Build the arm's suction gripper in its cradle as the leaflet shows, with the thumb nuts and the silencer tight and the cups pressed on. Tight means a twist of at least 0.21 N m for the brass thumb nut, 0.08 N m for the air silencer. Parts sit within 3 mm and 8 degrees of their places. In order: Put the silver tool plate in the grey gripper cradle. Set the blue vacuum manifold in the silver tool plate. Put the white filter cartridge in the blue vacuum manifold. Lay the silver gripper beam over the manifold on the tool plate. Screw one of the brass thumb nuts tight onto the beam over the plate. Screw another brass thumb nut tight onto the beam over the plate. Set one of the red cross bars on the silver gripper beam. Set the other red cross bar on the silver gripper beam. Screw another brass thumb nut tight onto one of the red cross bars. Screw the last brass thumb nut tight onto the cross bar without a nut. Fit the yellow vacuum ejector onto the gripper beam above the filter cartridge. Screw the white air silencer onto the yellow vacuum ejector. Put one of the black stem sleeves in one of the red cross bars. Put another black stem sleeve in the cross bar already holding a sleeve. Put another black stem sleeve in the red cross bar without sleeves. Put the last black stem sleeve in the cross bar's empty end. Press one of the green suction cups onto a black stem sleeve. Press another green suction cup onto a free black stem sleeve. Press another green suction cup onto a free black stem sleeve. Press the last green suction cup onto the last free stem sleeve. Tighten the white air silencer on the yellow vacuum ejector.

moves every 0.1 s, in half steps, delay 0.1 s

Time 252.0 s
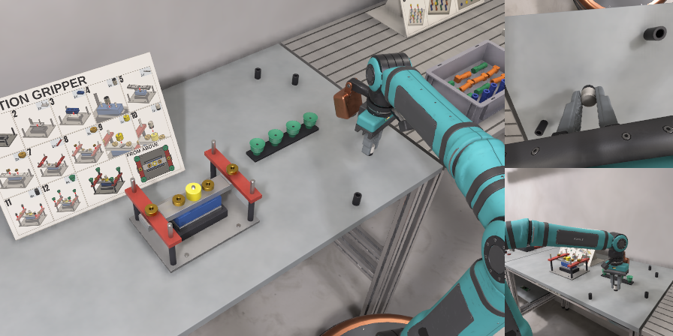C546 R584742505501600500433501426021

R395468452500452503500
R394470453500452503500
R394470451498452501500
R392468451498452501500
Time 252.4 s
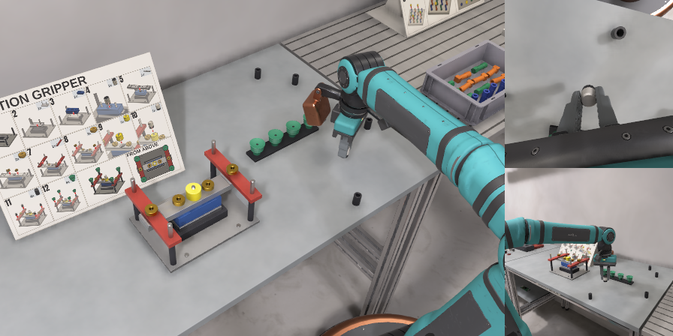C546 R567737497501600500456501410021

R393468451498452501500
R395468451499452503500
R394468451499452502500
R395470451498454502500
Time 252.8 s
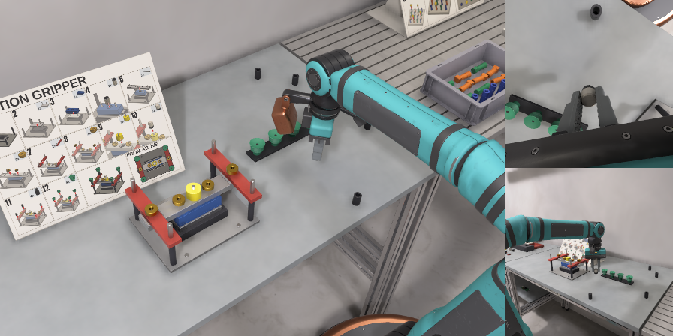C546 R547731488501600500486500401021

R394470452498454502500
R394470452498452502500
R394468451500452502500
R393468452500452502500
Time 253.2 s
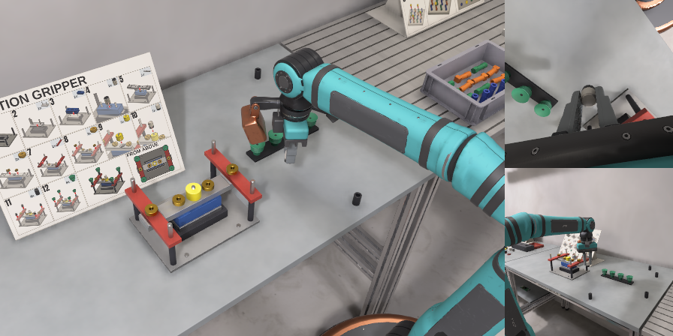C546 R531727482500600500510500400021

R393470452500452502500
R393472452498452502500
R393478450498452501500
R392486451498452499500
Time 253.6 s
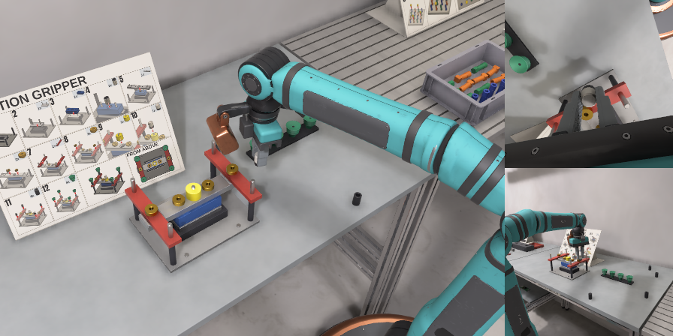C546 R512722473500600500540500408021

R391490451500452500500
R391494450499452502500
R392496451499452502500
R396498453499452502500
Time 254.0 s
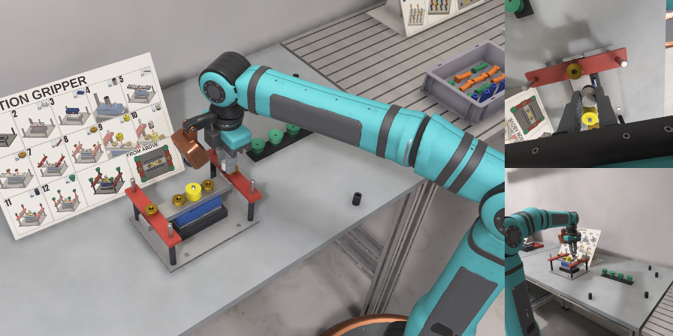C546 R496721466501600500560500420021

R412504459499460502500
R433508470499470501500
R461508482499482501500
hold
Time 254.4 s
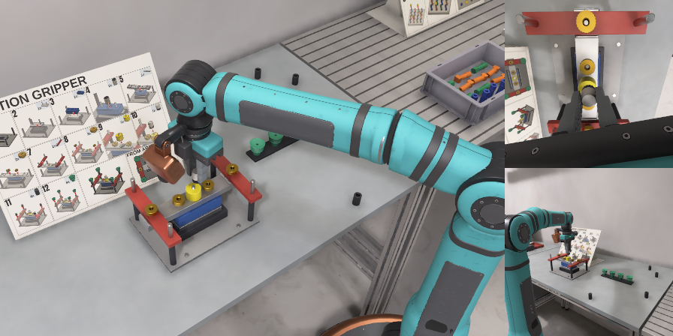C546 R481722459500600500577500436021

hold
R502500499
hold
hold
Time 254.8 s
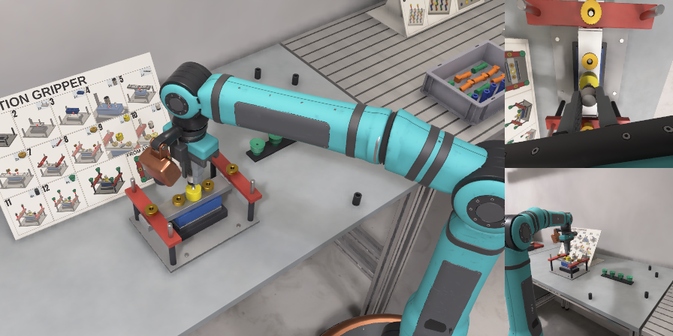C546 R480722459500600500578500437021

hold
hold
R506496501
hold
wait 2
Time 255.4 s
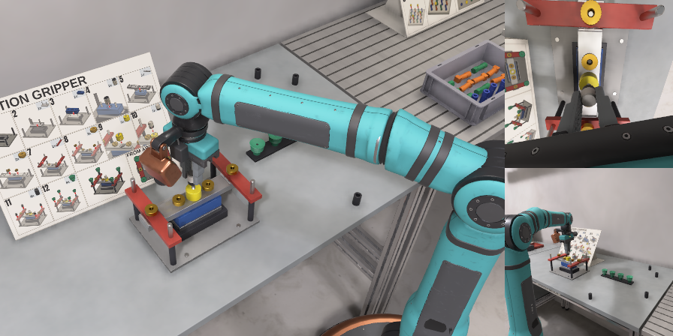C546 R480722459500600499578500437021

hold
R503506500
R502514499503500500500
R502518499
R502516499
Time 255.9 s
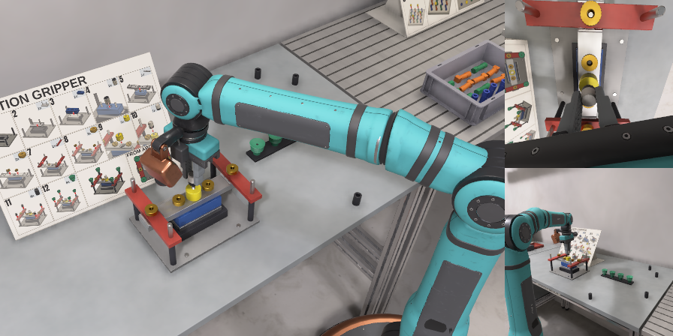C546 R480724459500600500578500437021

R503514500
R503514500
hold
hold
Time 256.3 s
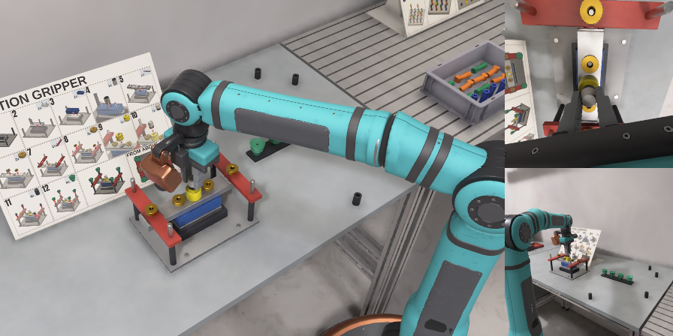C546 R480726459500600501578500437021

hold
R503504500500542500500
R503504500500586500500
R503504500500620500500
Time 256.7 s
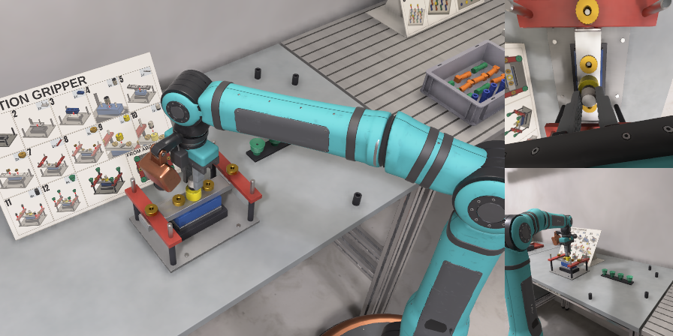C546 R480726459500600500565500424021

R503504500500632500500
R503502499500636500500
R503502499500636500500
R502502500500636500500
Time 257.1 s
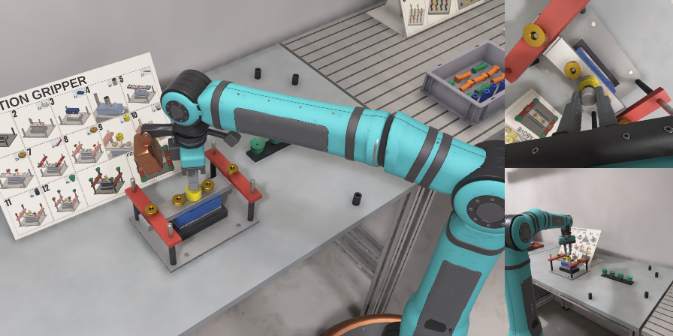C546 R480726459501600500504500400021

R502502500500636500500
R502502500500636500500
R502502499500636500500
R503502500500636500500
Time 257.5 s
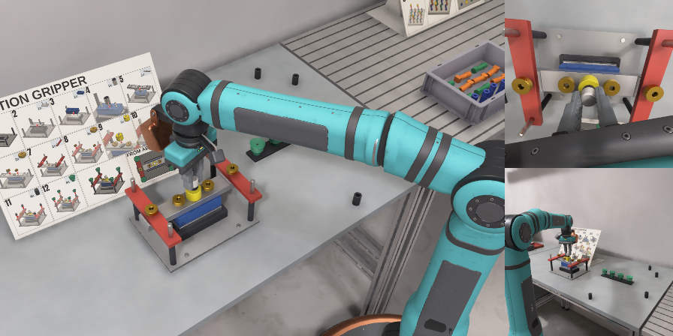C546 R480726459501600500426500433021

R503502500500636500500
R503502499500636500500
R503502499500636500500
R502500500500636500500
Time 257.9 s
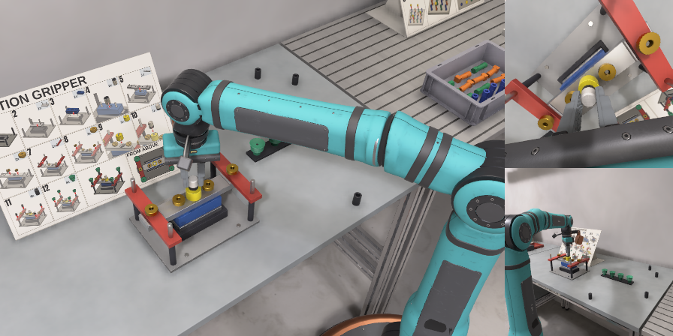C546 R480726459500600499400500494021

R502500500500636500500
R502500500500636500500
R502500499500636500500
R503500500500636500500
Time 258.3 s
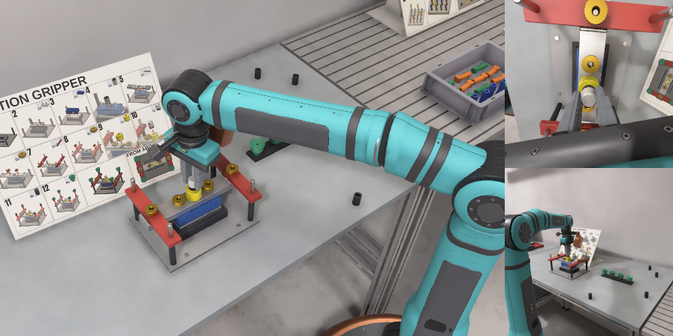C546 R480726459500600499425500566021

R503500500500636500500
R503500499500636500500
R503500499500628500500
R502500498500592500500
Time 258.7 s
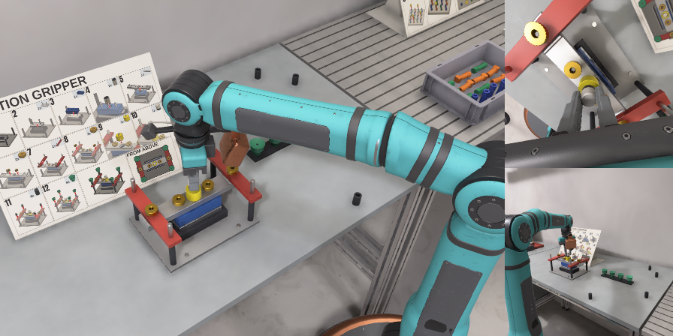C546 R480726459500600500502500600021

R502500500500550500500
hold
hold
R502500500500502500500
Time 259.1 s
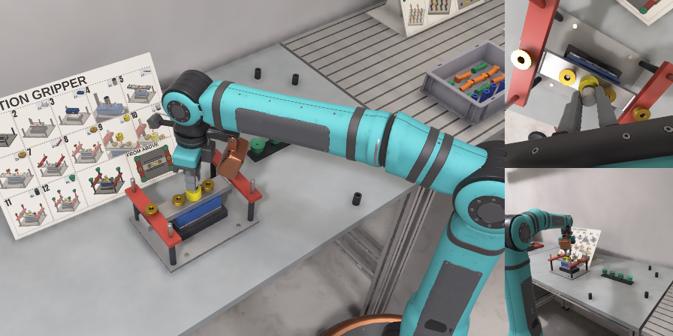C546 R480726459500600500523500597021

hold
hold
R502500500500500500510
R502500500500500500507
hold
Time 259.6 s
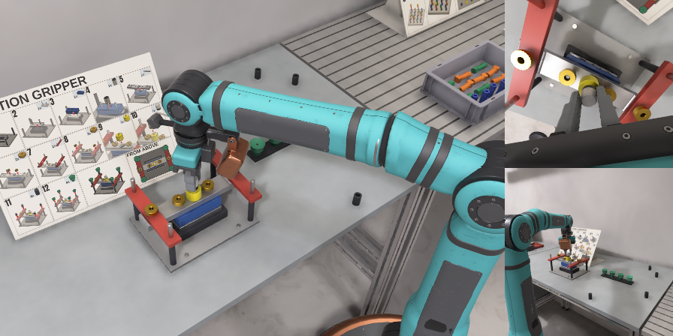C546 R480727459500600500523500597030

R504496499
R504496499500478500500
R502496500500436500500
R502498500500396500500
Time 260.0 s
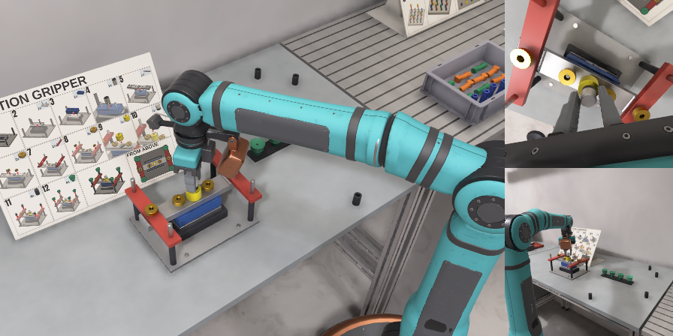C546 R481727459500600500512500599028

R502498500500374500500
R502498498500366500500
R502496499500364500500
R503496499502364501500
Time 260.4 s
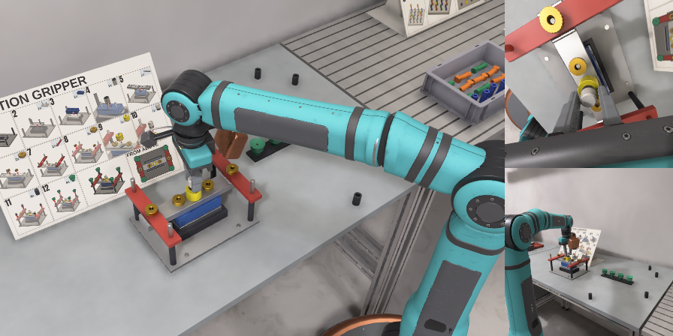C546 R480727459500600499450501586028

R503498500502364501500
R503498500501366501500
R502498499500366500500
R502498499500366500500
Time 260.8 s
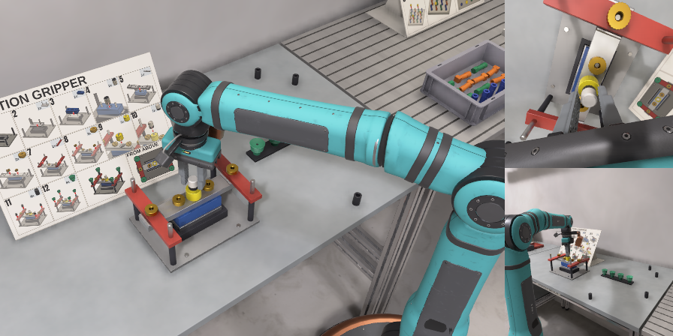C546 R480727459500600500403500526028

R502498500500364500500
R504498500500364500500
R504496499500364500500
R503496499499364502500
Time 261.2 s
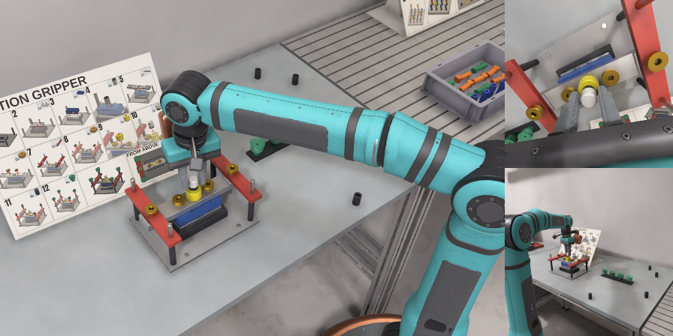C546 R480727459501600500419501442028

R503496500499364502500
R503498500500366500500
R503498501500366500500
R502498499500366500500
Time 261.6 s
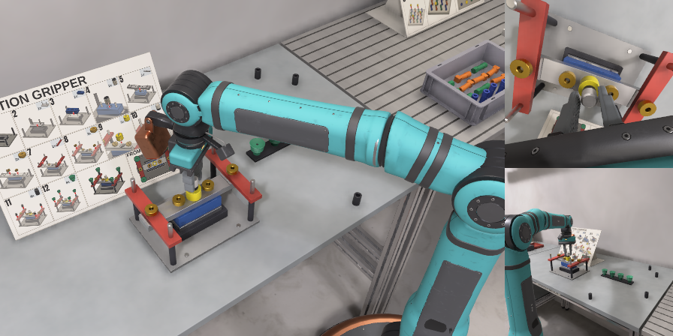C546 R481727459501600500474501404028

R502498500500364500500
R502498500500364500500
R502498498500364500500
R503496499500364500500
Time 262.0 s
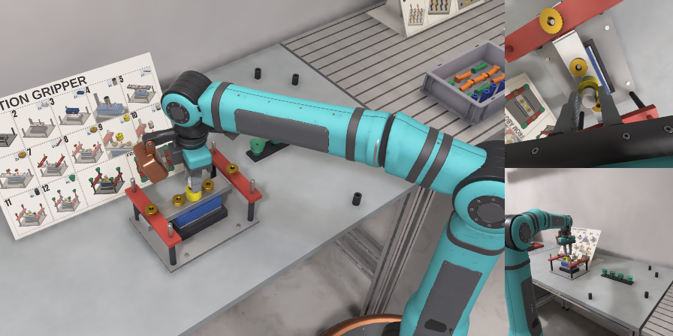C546 R480727459500600501558501418028

R503496500500364500500
R503496500500366500500
R502498499500366500500
R502498499500388500500
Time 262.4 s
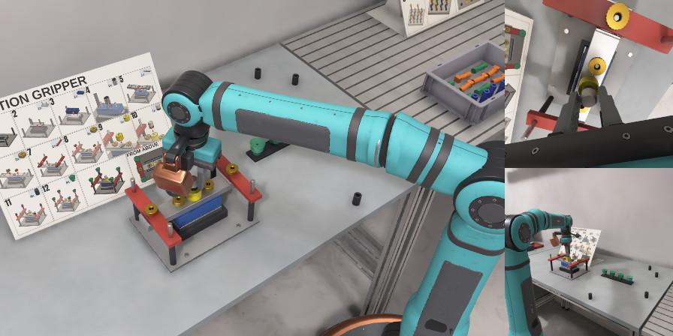C546 R480726459500600501596501473028

R502498500500430500500
R502498500500468500500
hold
hold
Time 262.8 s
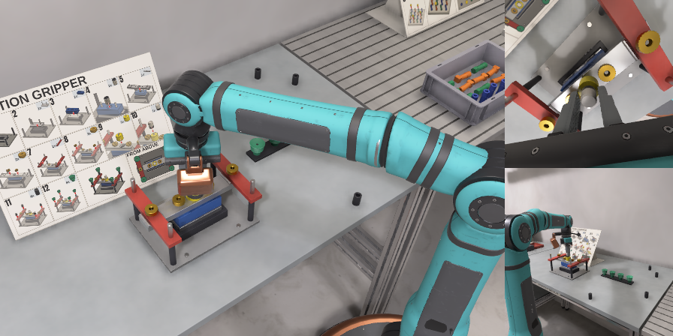C546 R480727459499600500599501514028

hold
R502496498500500500486
hold
hold
hold
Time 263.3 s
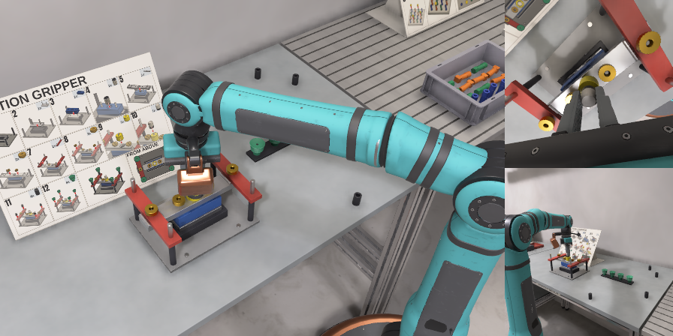C546 R480727459500600500599500514021

R502498500500524500500
R502498500500566500492
R502498500500604500500
R502498500500626500500
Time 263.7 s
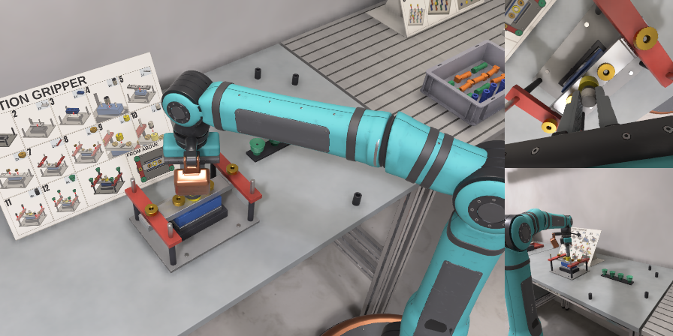C546 R480727459500600500600500501021

R502498500500632500500
R502498499500634500500
R502498499500636500500
R503498500500636500500
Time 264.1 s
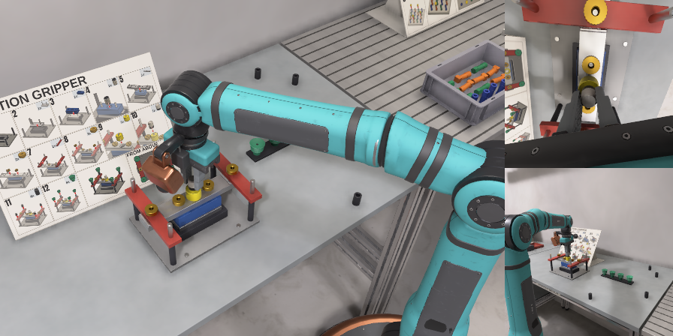C546 R480727459500600500575500434021

R503498500499636502500
R503498499499636502500
R502498499500636500500
R502498498500634500500
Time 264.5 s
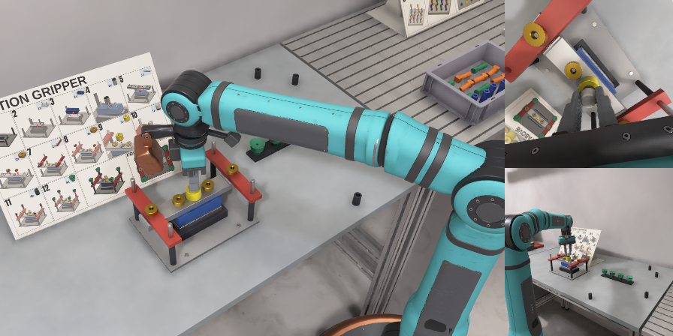C546 R480727459500600500496500400021

R502498500502634500500
R504498499500634500500
R503498498500636500500
R502498499500636500500
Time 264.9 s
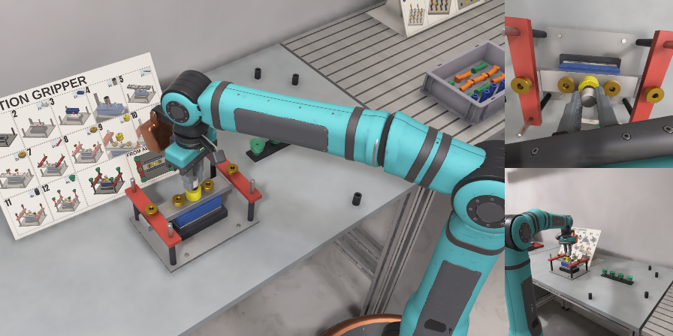C546 R480727459500600500434500425021

R501498498500636500500
R503498499500636500500
R502498499500636500500
R502498500500636500500
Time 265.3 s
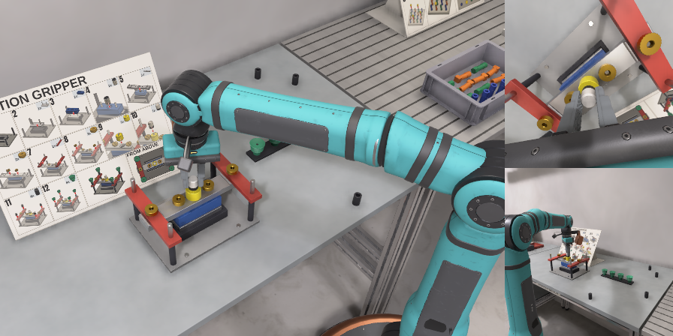C546 R480727459500600500400500494021

R502498500500634500500
R502498499500634500500
R502498499500634500500
R502498499500636500500
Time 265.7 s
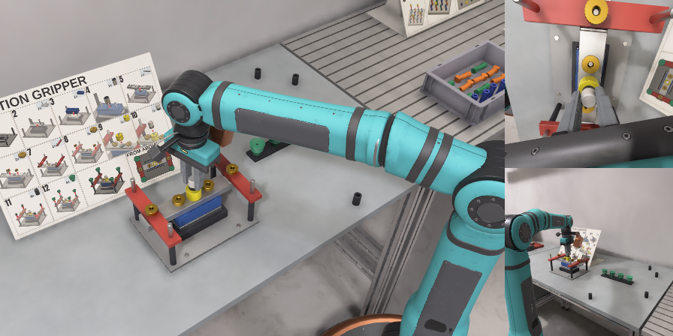C546 R480727459500600500431500573021

R503498500498636499500
R503498499498636499500
R502498501500612500500
R502498500500570500500
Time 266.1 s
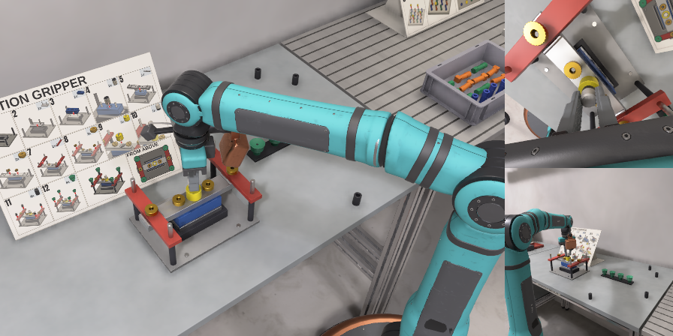C546 R480727459500600500502500600021

hold
hold
hold
hold
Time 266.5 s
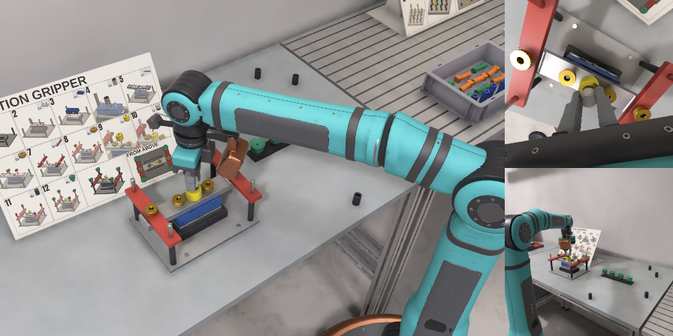C546 R480727459500600500523500597021

R502498500500500500510
R502498500500500500507
hold
hold
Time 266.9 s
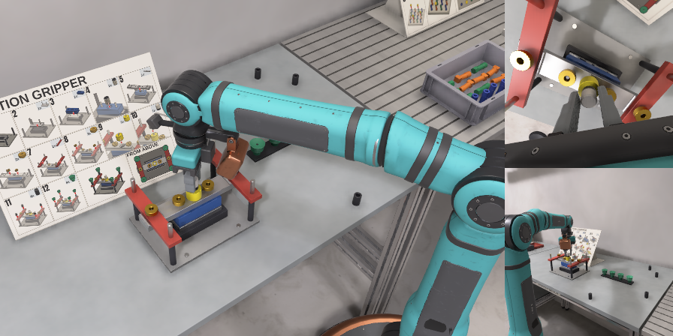C546 R480727459500600500523500597028

R504498499500494500500
R504498499500458500500
R504498499500416502500
R502498500500382502500
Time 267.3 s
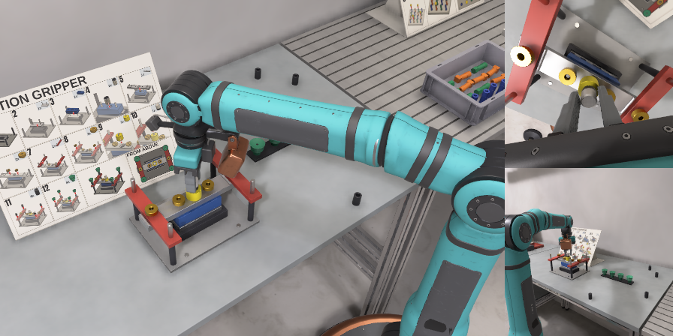C546 R480727459500600500504500600028

R502498498500368500500
R502498498500366500500
R503496499500364500500
R503496499502364501500
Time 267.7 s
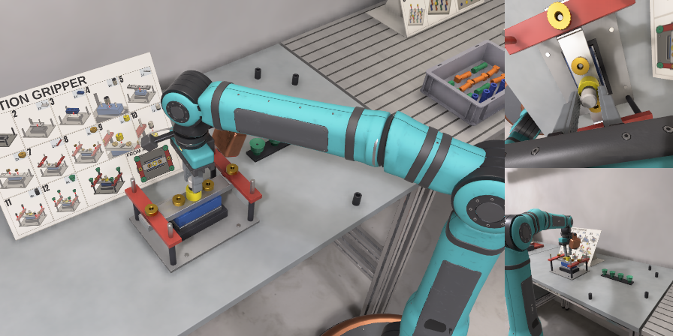C546 R480727459500600499434501575028

R503496500502364501500
R502498499501364502500
R502498499500366500500
R502498499500366500500
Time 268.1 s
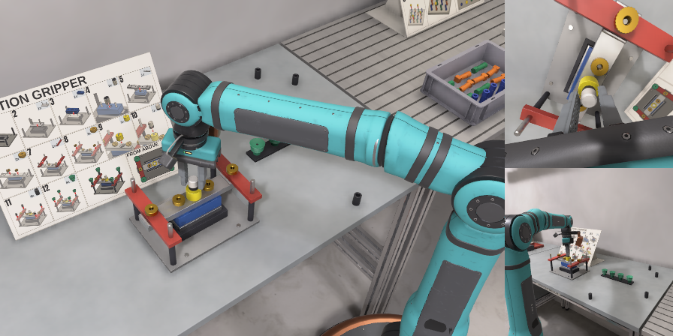C546 R480727459500600500401500516028

R502498500500366500500
R504498501500364502500
R504498499499364502500
R503496499500364500500
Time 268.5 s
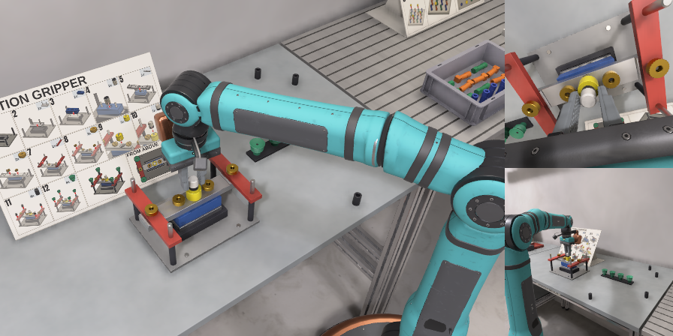C546 R480727459501600500425500434028

R503496500500364500500
R502498499500364500500
R503498501500366500500
R502498499501366502500
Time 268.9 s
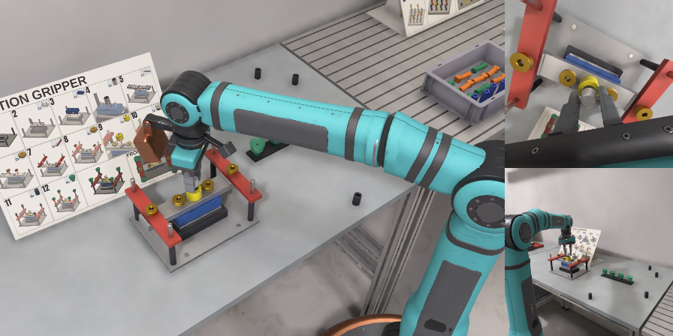C546 R480727459501600500483500401028

R502498500500366502500
R502498500500364500500
R503496499500364500500
R503496499500364500500
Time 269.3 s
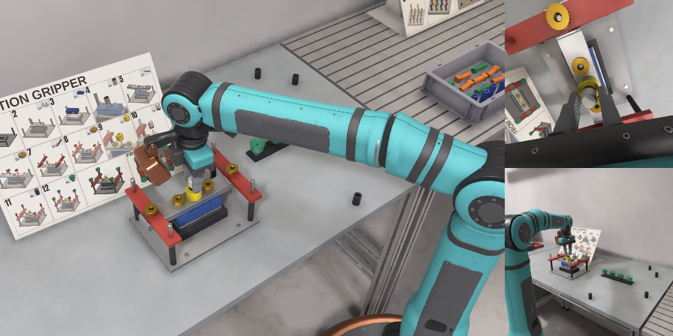C546 R480727459500600501557501418028

R503496500500364500500
R503498500500364500500
R502498499500372500500
R502498499500408500500
